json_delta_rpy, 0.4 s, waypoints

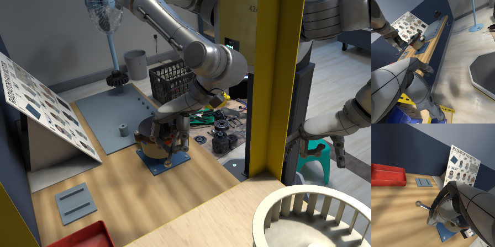R 577 140 105, 18 5 -98, 59 -81 7, 0, tips 18 42 122, 19 60 123, 7 48 71, -11 46 63. L 330 369 52, 0 -1 -100, -47 88 0, 104, tips 9 10 133, 26 -112 134, 7 -112 135, -11 -43 71. Base. Camera 901 583 553, -53 -63 -56, -72 69 -8

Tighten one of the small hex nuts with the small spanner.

{"right": {"position": {"x": 2.2, "y": -2.1, "z": 0.1}, "rotation": {"roll": 0.1, "pitch": -0.2, "yaw": -1.9}, "thumb": {"thumb_x": 1.1, "thumb_y": 5.5, "thumb_z": -2.6}, "index": {"index_x": 0.0, "index_y": -3.8, "index_z": -1.7}, "middle": {"middle_x": 0.0, "middle_y": 0.2, "middle_z": 1.5}, "ring": {"ring_x": 0.0, "ring_y": -0.8, "ring_z": 1.7}}, "left": {"grip": 0.99, "thumb": {"thumb_x": -0.4, "thumb_y": 0.2, "thumb_z": 0.6}, "index": {"index_x": 0.0, "index_y": -0.2, "index_z": 0.0}, "middle": {"middle_x": 0.4, "middle_y": -0.8, "middle_z": 0.4}, "ring": {"ring_x": 0.0, "ring_y": 0.0, "ring_z": 0.1}}}
